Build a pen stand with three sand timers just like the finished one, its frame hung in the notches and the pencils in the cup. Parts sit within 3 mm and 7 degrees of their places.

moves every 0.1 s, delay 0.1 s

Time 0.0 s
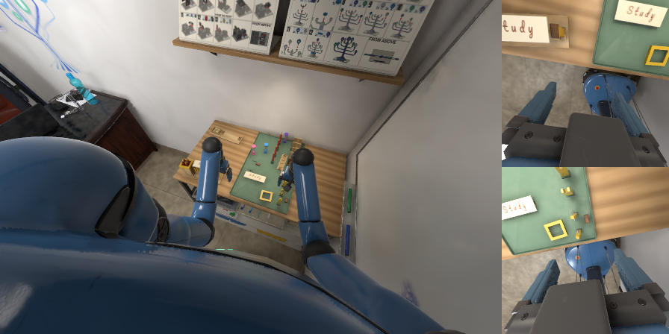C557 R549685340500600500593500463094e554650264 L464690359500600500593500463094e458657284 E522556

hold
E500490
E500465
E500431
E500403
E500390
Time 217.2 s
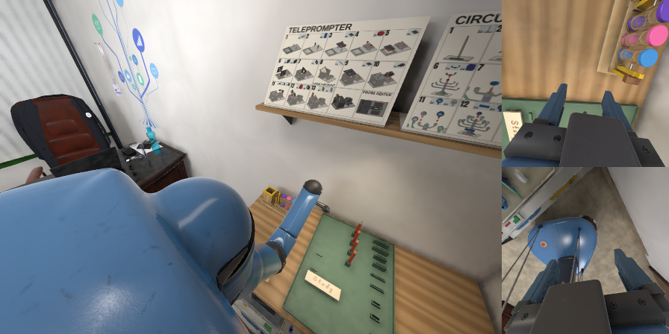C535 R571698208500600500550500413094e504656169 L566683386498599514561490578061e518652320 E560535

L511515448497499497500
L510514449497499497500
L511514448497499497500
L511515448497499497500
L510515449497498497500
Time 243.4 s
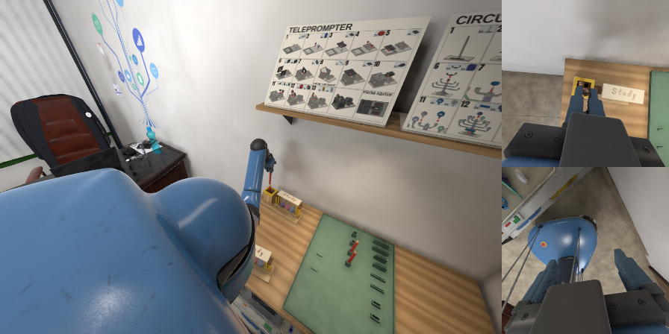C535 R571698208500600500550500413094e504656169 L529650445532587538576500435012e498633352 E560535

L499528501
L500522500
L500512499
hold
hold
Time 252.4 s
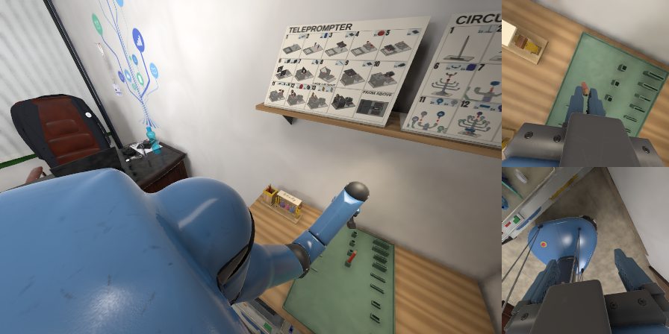C535 R571699208500600500550500413094e504656169 L599661382512594532594499466012e535642322 E560535

L465483535501489500500
L465483536501488501500
L465483536500488501500
L466483535500489500500
L467485534500490500500
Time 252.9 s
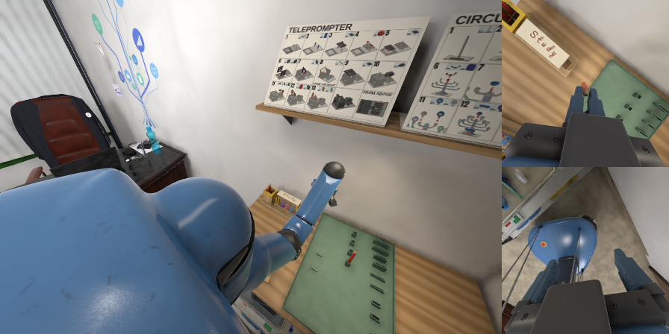C535 R571699208500600500550500413094e504656169 L580652402505594534599500487012e530637333 E560535

L467491533500489500500
L466497534500489500500
L465499536501489500500
L463499537501488500500
L463499537500488500500
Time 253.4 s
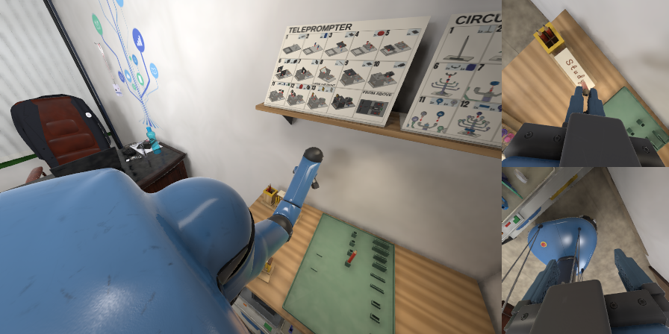C535 R571699208500600500550500413094e504656169 L559648423497594534599500510012e524631344 E560535

L464500536500488500500
L467501533501489500500
L471503529501491500500
L476512524500493500500
L481521519500494500500
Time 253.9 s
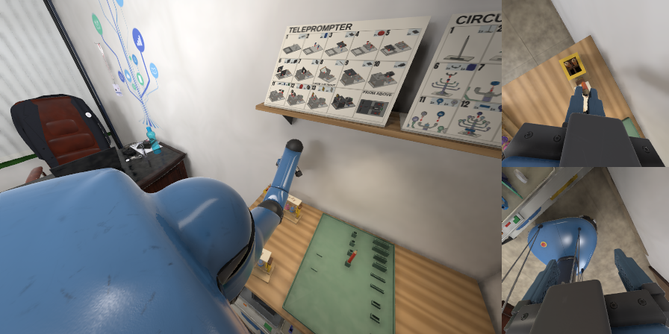C535 R571698208500600500550500413094e504656169 L543650440491594533596500528012e517624353 E560535

L487523513501496500500
L492519508501497500500
L496510503
L499502500
hold
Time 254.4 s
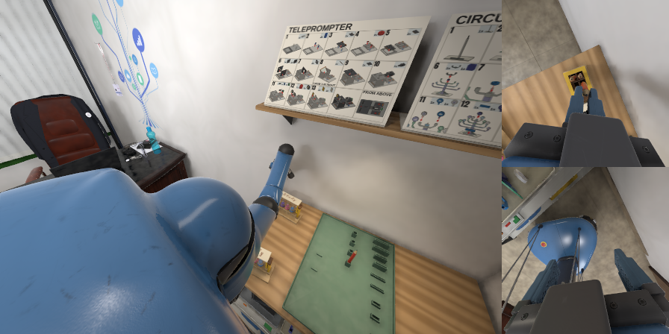C535 R571698208500600500550500413094e504656169 L538659445489594533594499534012e515624354 E560535

hold
L501502500499500500500
L501505499
L501506499499500500500
L501507499
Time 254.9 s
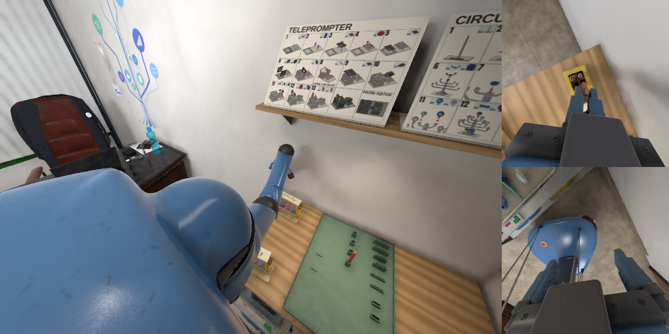C535 R571698208500600500550500413094e504656169 L538661445489594532594500534012e515624354 E560535

L500511500
L500517500
L500523500
L500527500
L500528499
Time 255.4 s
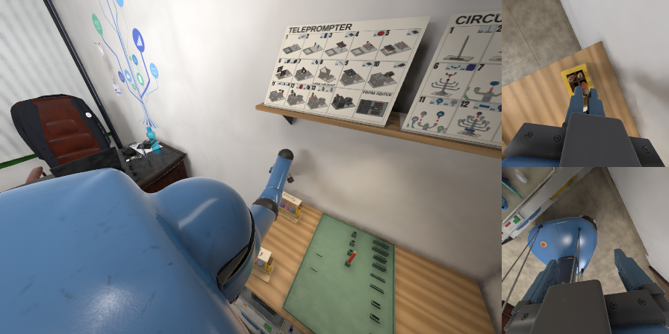C535 R571698208500600500550500413094e504656169 L538670445489594531594500534012e515626353 E560535

L500524499
L500518500
L500512500
L500509500
L500508500
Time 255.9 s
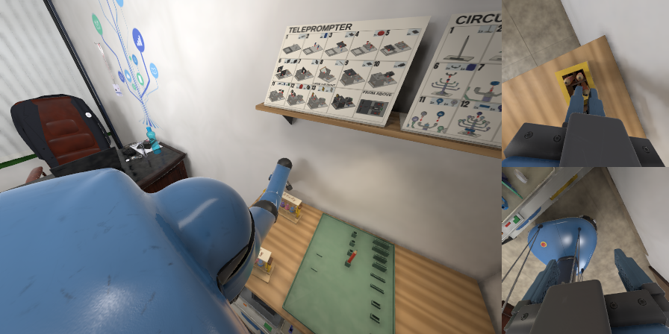C535 R571698208500600500550500413094e504656169 L538681445489594531594500534012e514627352 E560535

L500505500
hold
hold
L500500500500500500514
L500500500500500500506
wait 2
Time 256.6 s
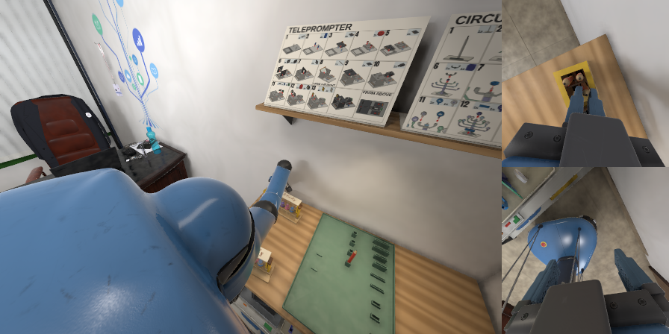C535 R571699208500600500550500413094e504656169 L538682445489594532594500534012e515627352 E560535

hold
hold
hold
hold
L499495499
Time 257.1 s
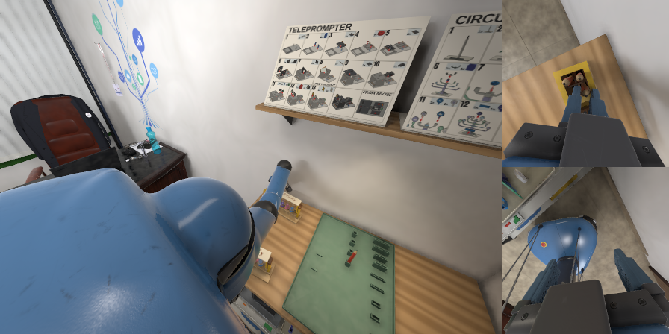C535 R571698208500600500550500413094e504656169 L538682445489594532594500534018e514627352 E560535

L500487500
L500481500
L500476500
L503476495499501500500
L510479487499503500500
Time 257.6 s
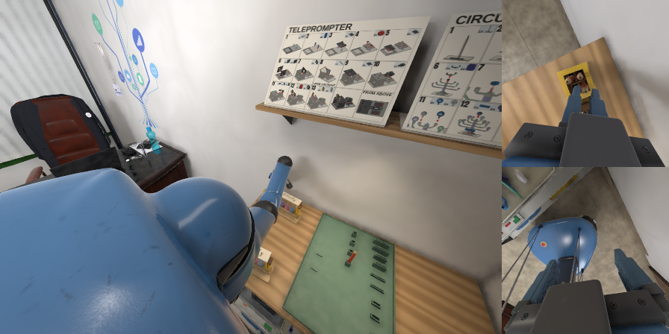C535 R571698208500600500550500413094e504656169 L538673444489594532594500533018e515627352 E560535

L519486476499505500511
L526492466498507500500
L532496460498508500500
L533500458498508499500
L533502457498508499500
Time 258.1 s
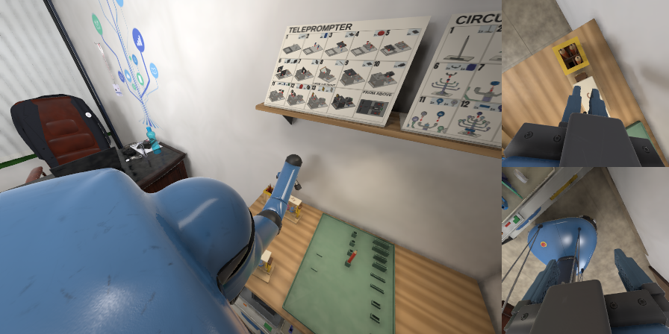C535 R571698208500600500550500413094e504656169 L551668428493595530598500522028e519636342 E560535

L533502457497509500500
L533501457497509500500
L533501457498508500500
L533502457498508500500
L533501458497509500500
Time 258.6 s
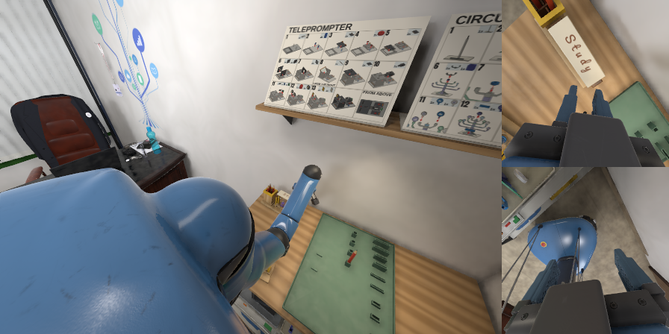C535 R571698208500600500550500413094e504656169 L569668404498596528600500506029e525643329 E560535

L533501457497509500500
L533501458498508500500
L532502457498508500500
L532501457497509500500
L532501458497509500500
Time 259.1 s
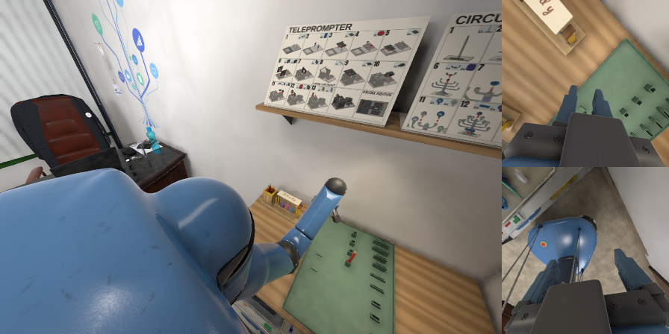C535 R571698208500600500550500413094e504656169 L587669381502597524599500490029e531645319 E560535

L533500458498508500500
L533501457498508500500
L532501457498509501500
L531503459498509501500
L530506461497508500500
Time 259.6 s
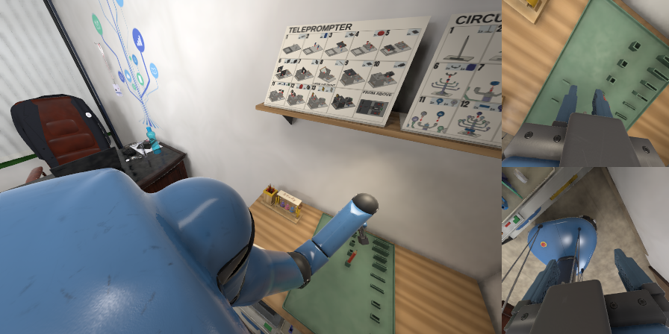C535 R571699208500600500550500413094e504656169 L605670357504598520596501473029e539644310 E560535

L524510468498506500500
L516512479499504500500
L508510489
hold
hold
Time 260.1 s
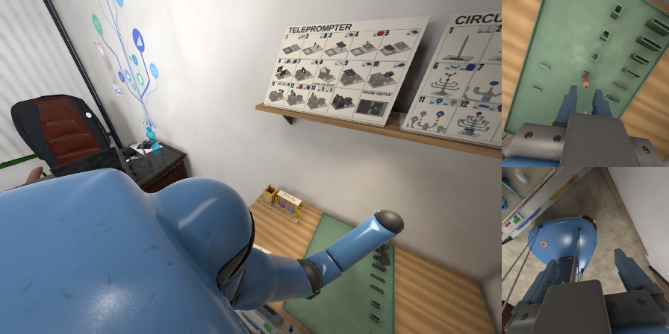C535 R571699208500600500550500413094e504656169 L614675345505598517594501466029e541643306 E560535

hold
hold
L500514500500501500500
L500526500
L500527501
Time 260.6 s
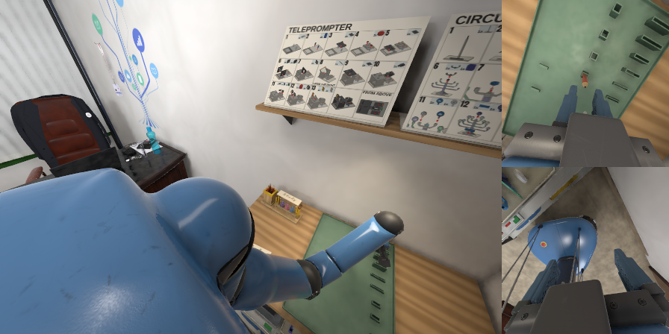C535 R571699208500600500550500413094e504656169 L614679345506598517594501465029e540645306 E560535

L500522501
L500512500
hold
hold
L499500500499500500472
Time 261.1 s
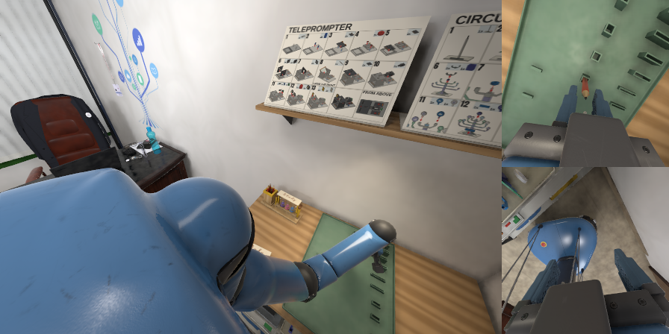C535 R571699208500600500550500413094e504656169 L615687345506598517594500465029e539646305 E560535

L500500500
hold
hold
hold
hold
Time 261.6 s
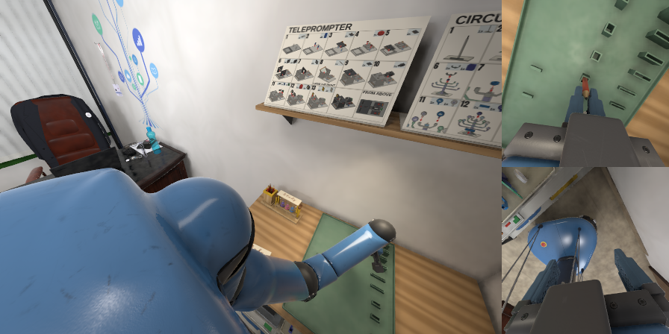C535 R571699208500600500550500413094e504656169 L615687345506599516594500465012e539645305 E560535

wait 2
L500492500
L500484500
L500478500
L498476501501500499500
L493475508502499498500
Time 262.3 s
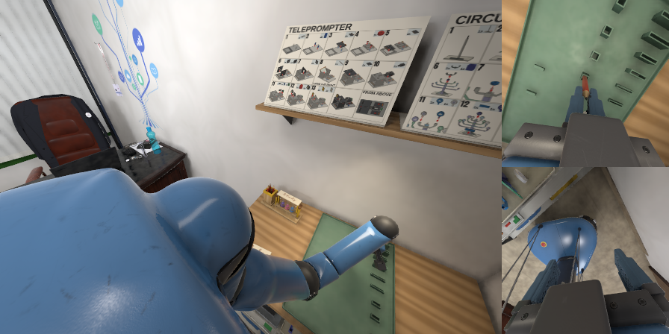C535 R571699208500600500550500413094e504656169 L615679345506599516594500465012e540644306 E560535

L486475518502498496500
L479477528503496493500
L473480535505495492500
L470482539505495493500
L469483539505495495500
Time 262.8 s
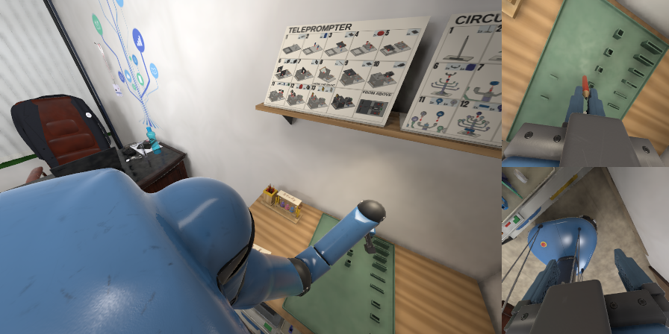C535 R571699208500600500550500413094e504656169 L604667358516596523595491470012e532648311 E560535

L469485539505495496500
L469485539505495497500
L469485539504495497500
L469485539504495498500
L468484539503495499500
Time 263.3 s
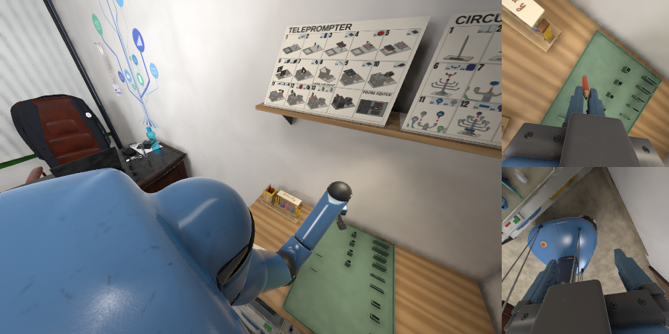C535 R571699208500600500550500413094e504656169 L587659380520592532597486478012e525649319 E560535

L467484538502494500500
L468485538502494501500
L468486538501495501500
L467487538501495501500
L466490538501495501500
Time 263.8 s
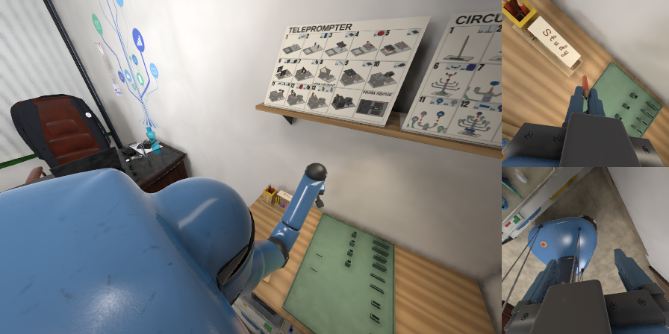C535 R571699208500600500550500413094e504656169 L569650401517591537598487488012e520645330 E560535

L467493538500495502500
L467494539499495502500
L466495539497494503500
L465495538494494504500
L465496537492495505500
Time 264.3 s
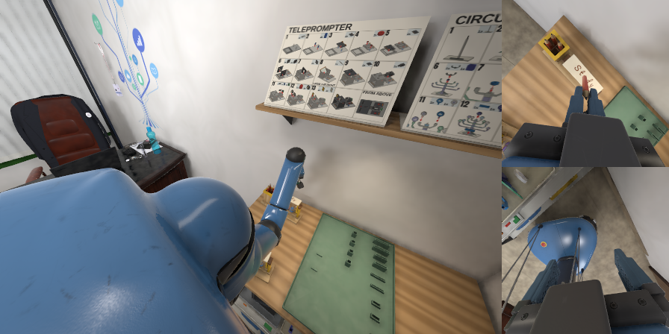C535 R571699208500600500550500413094e504656169 L551647423509593535600491498012e515635345 E560535

L466498535490495505500
L470502530490495504500
L477508524491497503500
L486517515495498502500
L494524506498499501500
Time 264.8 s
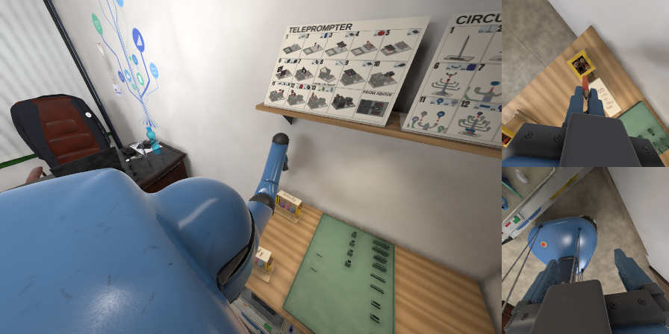C535 R571698208500600500550500413094e504656169 L535649439500598518600499507012e511620358 E560535

L499525501
L500521500
L500512499
hold
hold
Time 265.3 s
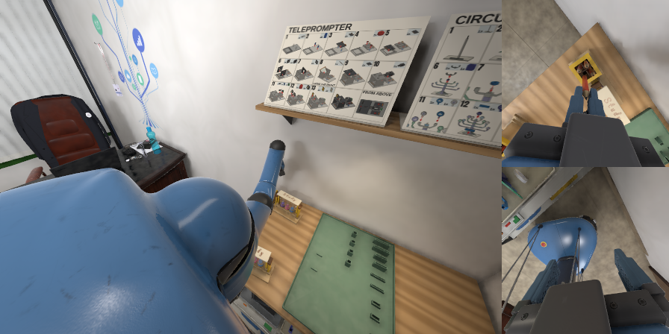C535 R571698208500600500550500413094e504656169 L534659440499599517600500507012e510622357 E560535

L501502500499500500500
L501505500
L501506500
L500507500
L500512500
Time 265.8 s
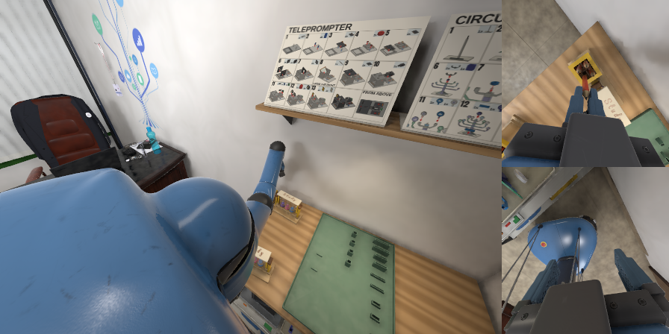C535 R571698208500600500550500413094e504656169 L534662440499599516600500507012e510622357 E560535

L500517500
L500523500
L500527500
L500527499
L500524499
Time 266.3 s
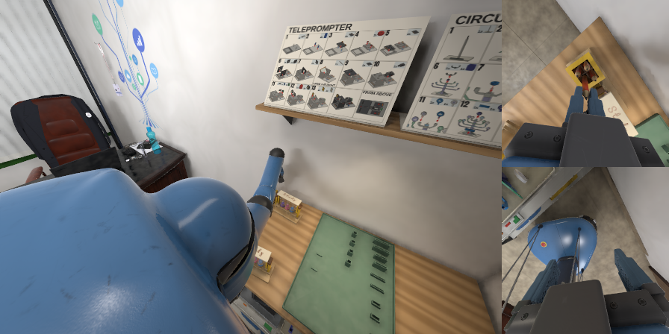C535 R571698208500600500550500413094e504656169 L534673440499599516600500507012e510625355 E560535

L500518500
L500512500
L500509500
L500509500
hold
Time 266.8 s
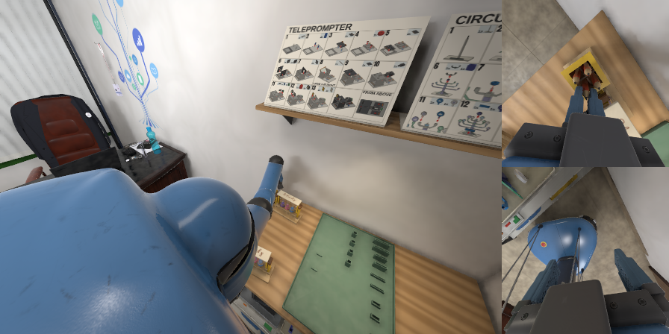C535 R571698208500600500550500413094e504656169 L534682440499599516600500507012e510626355 E560535

L500501500
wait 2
L500501499499500500514
L500501499499500500506
hold
L499501500500500500500
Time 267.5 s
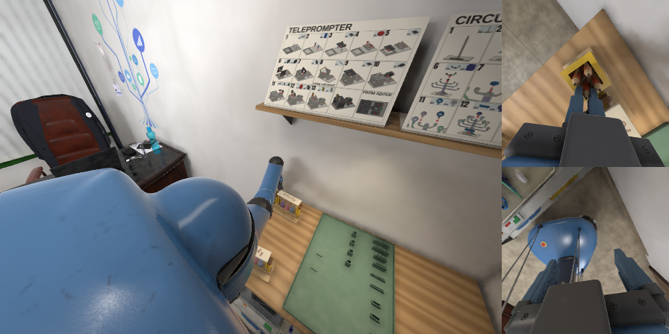C535 R571699208500600500550500413094e504656169 L534683440499599516600500507021e510626355 E560535

L500494500
L500484500
L501477495501500500500
L503475485503500499500
L506478473505500498540
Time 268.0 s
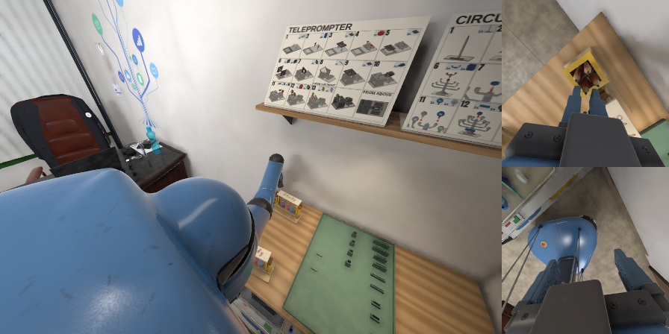C535 R571698208500600500550500413094e504656169 L535676438499598517600499507018e510630352 E560535

L508482464506500498540
L509485457507500498540
L510486453508500498540
L510488452508500498540
L510490454507500498540
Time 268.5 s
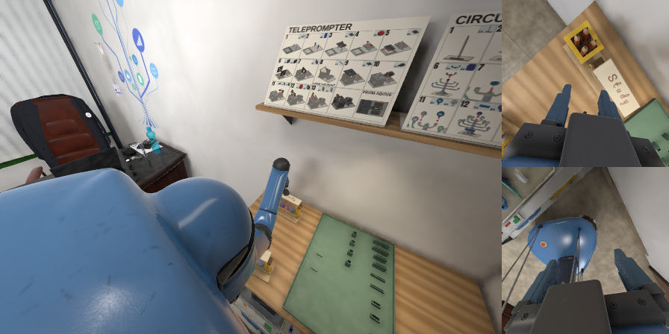C535 R571698208500600500550500413094e504656169 L539666417504595531600494507062e508649332 E560535

L508491459506500498500
L506492470505499498500
L504495481503499499500
L502498492501500500500
L501500498
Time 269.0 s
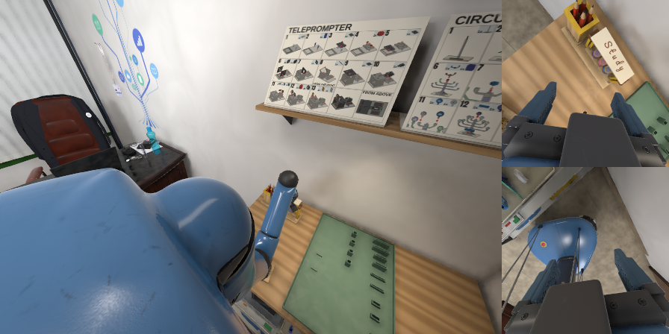C535 R571699208500600500550500413094e504656169 L543662400506591540599490506094e507655321 E560535

hold
hold
hold
hold
hold
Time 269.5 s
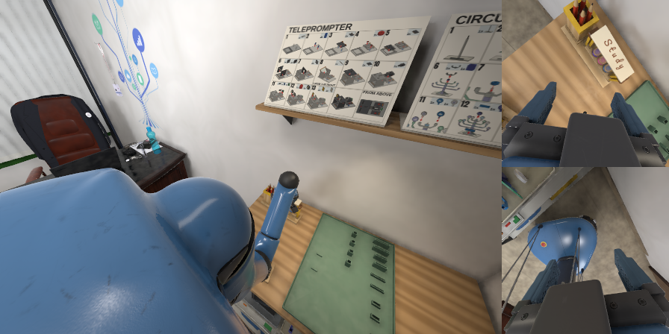C535 R571698208500600500550500413094e504656169 L543662400506592540599491506094e507655320 E560535

hold
hold
hold
hold
hold
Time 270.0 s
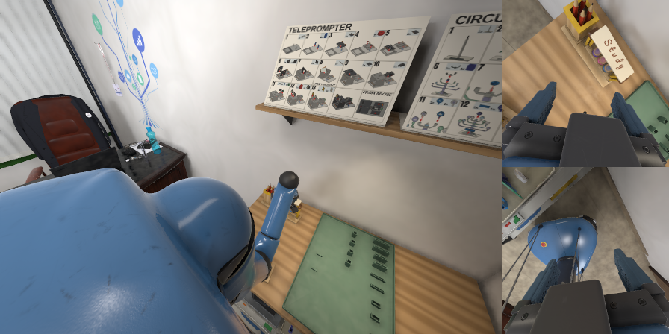C535 R571698208500600500550500413094e504656169 L543662400506592540599491506094e507655320 E560535

done
